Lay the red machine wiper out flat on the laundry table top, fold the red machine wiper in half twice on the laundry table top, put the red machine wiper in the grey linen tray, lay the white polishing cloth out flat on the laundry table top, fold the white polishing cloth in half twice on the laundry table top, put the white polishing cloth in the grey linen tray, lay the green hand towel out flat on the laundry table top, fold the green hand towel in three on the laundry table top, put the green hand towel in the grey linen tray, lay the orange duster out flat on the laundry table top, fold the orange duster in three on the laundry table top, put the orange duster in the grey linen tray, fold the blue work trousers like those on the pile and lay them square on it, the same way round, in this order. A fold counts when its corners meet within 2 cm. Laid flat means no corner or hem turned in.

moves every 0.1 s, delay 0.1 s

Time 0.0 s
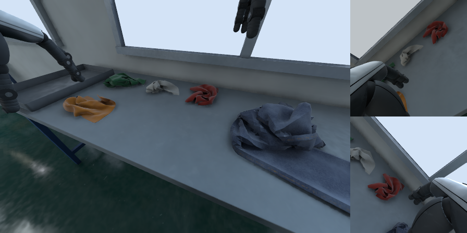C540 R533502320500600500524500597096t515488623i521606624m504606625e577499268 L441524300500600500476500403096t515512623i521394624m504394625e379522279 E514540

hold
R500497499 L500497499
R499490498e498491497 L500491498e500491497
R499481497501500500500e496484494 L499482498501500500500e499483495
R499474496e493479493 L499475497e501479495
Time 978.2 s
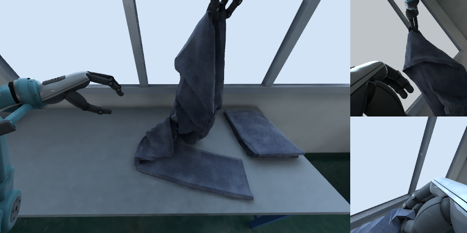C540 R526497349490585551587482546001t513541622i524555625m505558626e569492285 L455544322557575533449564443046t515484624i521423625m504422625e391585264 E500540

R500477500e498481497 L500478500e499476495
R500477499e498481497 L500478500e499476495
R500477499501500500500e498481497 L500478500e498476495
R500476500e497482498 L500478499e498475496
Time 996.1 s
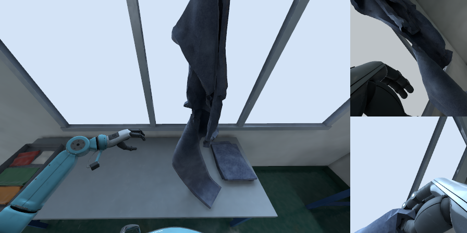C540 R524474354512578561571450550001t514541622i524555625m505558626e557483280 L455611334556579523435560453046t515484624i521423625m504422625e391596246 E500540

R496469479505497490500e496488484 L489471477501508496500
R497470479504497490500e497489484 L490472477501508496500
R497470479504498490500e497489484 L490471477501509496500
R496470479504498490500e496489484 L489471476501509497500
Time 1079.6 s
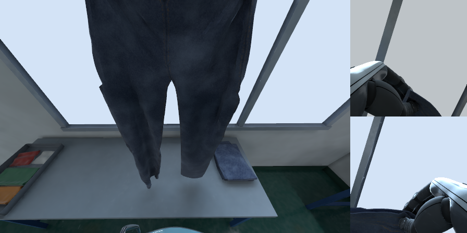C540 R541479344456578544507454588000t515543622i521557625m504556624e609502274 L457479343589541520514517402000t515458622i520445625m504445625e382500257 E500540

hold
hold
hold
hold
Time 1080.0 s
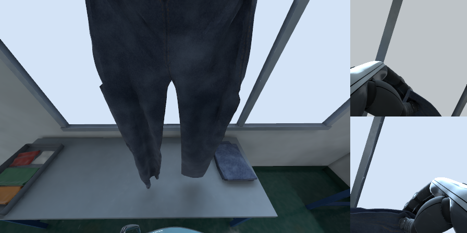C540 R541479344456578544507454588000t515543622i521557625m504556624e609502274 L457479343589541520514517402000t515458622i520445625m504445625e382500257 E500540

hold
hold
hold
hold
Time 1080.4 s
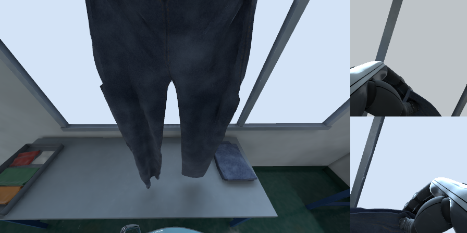C540 R541479344456578544507454588000t515543622i521557625m504556624e609502274 L457479343589541520514517402000t515458622i520445625m504445625e382500257 E500540

hold
hold
hold
hold
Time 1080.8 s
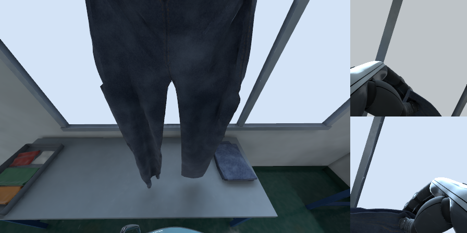C540 R541479344456578544507454588000t515543622i521557625m504556624e609502274 L457479343589541520514517402000t515458622i520445625m504445625e382500257 E500540

hold
hold
hold
hold
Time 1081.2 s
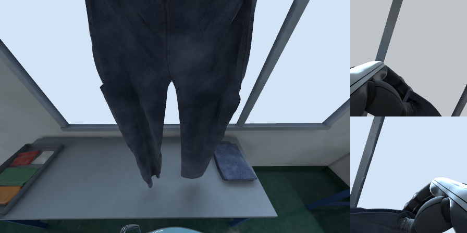C540 R541479344456578544507454588000t515543622i521557625m504556624e609502274 L457479343589541520514517402000t515458622i520445625m504445625e382500257 E500540

hold
hold
hold
hold
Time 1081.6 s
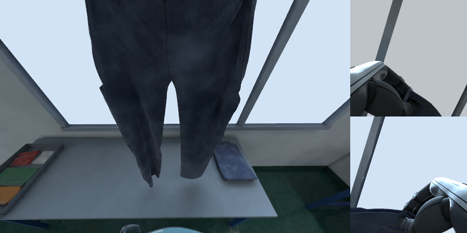C540 R541479344456578544507454588000t515543622i521557625m504556624e609502274 L457479343589541520514517402000t515458622i520445625m504445625e382500257 E500540

hold
hold
hold
hold
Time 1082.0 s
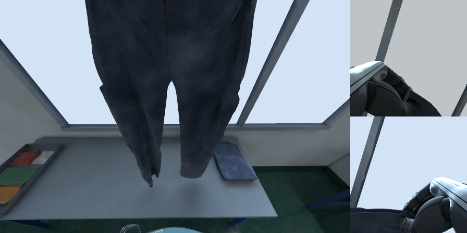C540 R541479344456578544507454588000t515543622i521557625m504556624e609502274 L457479343589541520514517402000t515458622i520445625m504445625e382500257 E500540

hold
hold
hold
hold
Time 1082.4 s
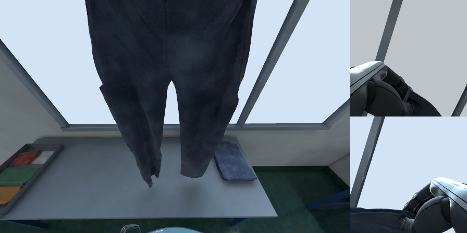C540 R541479344456578544507454588000t515543622i521557625m504556624e609502274 L457479343589541520514517402000t515458622i520445625m504445625e382500257 E500540

hold
hold
hold
hold
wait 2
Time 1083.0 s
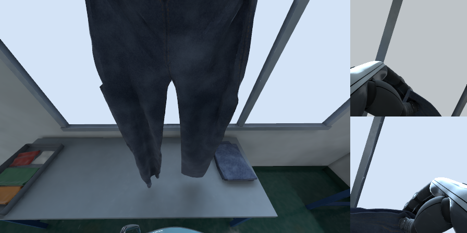C540 R541479344456578544507454588000t515543622i521557625m504556624e609502274 L457479343589541520514517402000t515458622i520445625m504445625e382500257 E500540

hold
hold
hold
hold
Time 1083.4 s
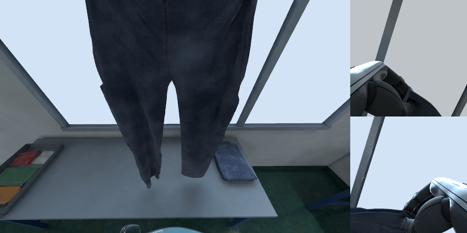C540 R541479344456578544507454588000t515543622i521557625m504556624e609502274 L457479343589541520514517402000t515458622i520445625m504445625e382500257 E500540

hold
hold
hold
hold
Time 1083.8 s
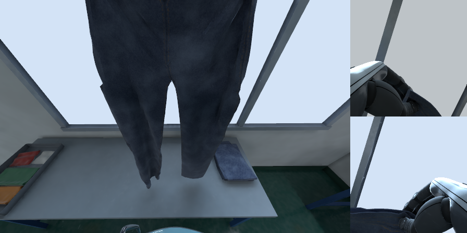C540 R541479344456578544507454588000t515543622i521557625m504556624e609502274 L457479343589541520514517402000t515458622i520445625m504445625e382500257 E500540

hold
hold
hold
hold
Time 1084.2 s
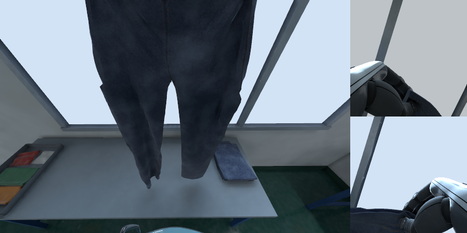C540 R541479344456578544507454588000t515543622i521557625m504556624e609502274 L457479343589541520514517402000t515458622i520445625m504445625e382500257 E500540

hold
hold
hold
hold
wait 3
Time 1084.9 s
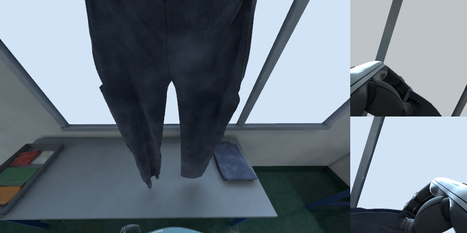C540 R541479344456578544507454588000t515543622i521557625m504556624e609502274 L457479343589541520514517402000t515458622i520445625m504445625e382500257 E500540

hold
hold
hold
hold
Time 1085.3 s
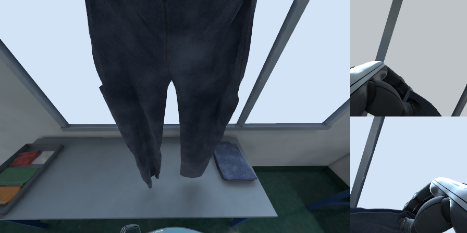C540 R541479344456578544507454588000t515543622i521557625m504556624e609502274 L457479343589541520514517402000t515458622i520445625m504445625e382500257 E500540

hold
hold
hold
hold
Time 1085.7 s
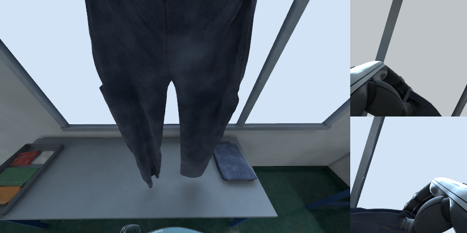C540 R541479344456578544507454588000t515543622i521557625m504556624e609502274 L457479343589541520514517402000t515458622i520445625m504445625e382500257 E500540

hold
hold
hold
hold
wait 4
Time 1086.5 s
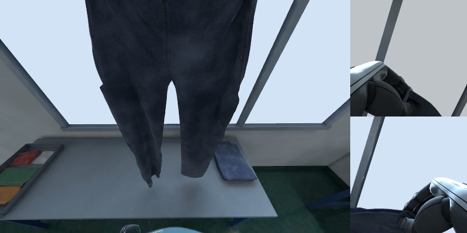C540 R541479344456578544507454588000t515543622i521557625m504556624e609502274 L457479343589541520514517402000t515458622i520445625m504445625e382500257 E500540

hold
hold
hold
hold
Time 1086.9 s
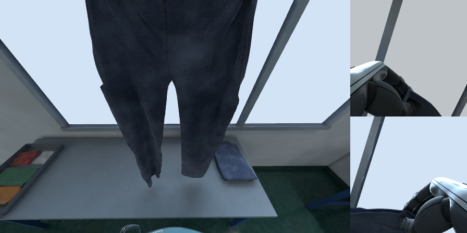C540 R541479344456578544507454588000t515543622i521557625m504556624e609502274 L457479343589541520514517402000t515458622i520445625m504445625e382500257 E500540

hold
hold
B495503500
B486509500
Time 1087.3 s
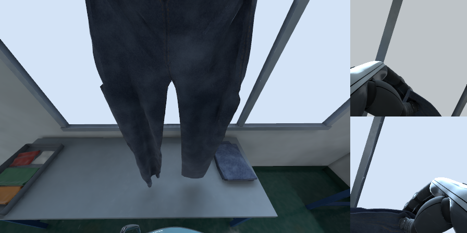C540 R541479344456578544507454588000t515543622i521557625m504556624e609502274 L457479343589542520514517402000t515458622i520445625m504445625e382500257 E500540

R499498496501501500500 B474516500
B463523499
B455528499
B451531499
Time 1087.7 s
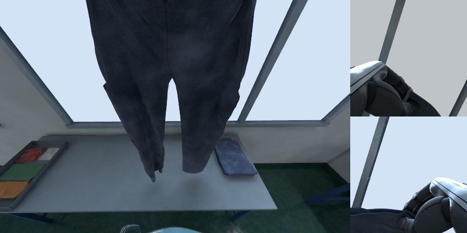C540 R541480344457578545507453588000t515543622i521557625m504556624e609502274 L457479343589542520514517402000t515458622i520445625m504445625e381500257 E500540

B451531500
B454529500
B461524500
B470518499
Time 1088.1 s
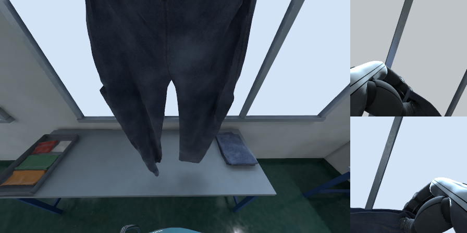C540 R541479344457578545507453588000t515543622i521557625m504556624e611502277 L457479343589541520514518403000t515458622i520445625m504445625e383500260 E500540

B481512499
L503500504
hold
hold
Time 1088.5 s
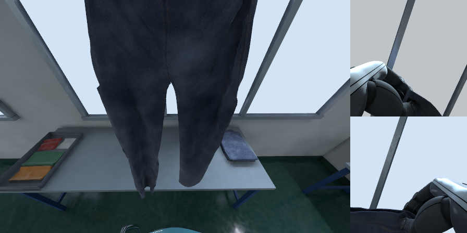C540 R541479344457578546508453588000t515543622i521557625m504556624e610502275 L457479343589541520514518403000t515458622i520445625m504445625e382500258 E500540

hold
hold
hold
hold
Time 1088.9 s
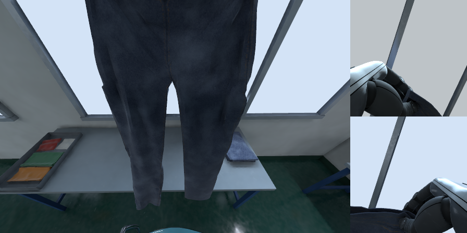C540 R541479344457578545508453588000t515543622i521557625m504556624e609502274 L457479344589542520514517402000t515458622i520445625m504445625e381500257 E500540

R500500501
hold
hold
R500500498
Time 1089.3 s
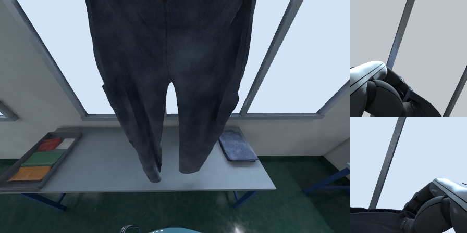C540 R541480344457578545508453588000t515543622i521557625m504556624e609502274 L457479344589542520514517402000t515458622i520445625m504445625e381500257 E500540

R499499497
hold
hold
hold
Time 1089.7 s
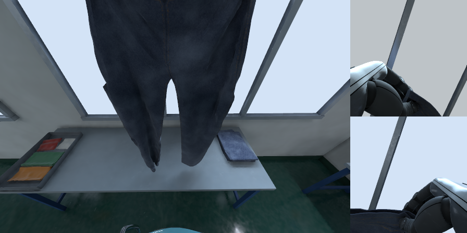C540 R541480344457578545508453588000t515543622i521557625m504556624e609502275 L457479344589541520514517403000t515458622i520445625m504445625e382500257 E500540

L500499500
hold
hold
hold
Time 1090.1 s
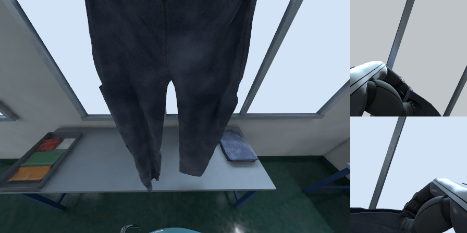C540 R541480344457578545508453588000t515543622i521557625m504556624e609502274 L457479344589541520514517402000t515458622i520445625m504445625e382500257 E500540

hold
hold
hold
hold
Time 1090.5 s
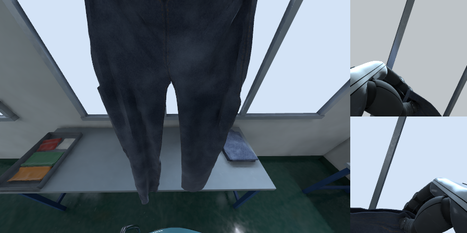C540 R541480344457578545508453588000t515543622i521557625m504556624e609502274 L457479344589542520514517402000t515458622i520445625m504445625e382500257 E500540

hold
hold
hold
hold
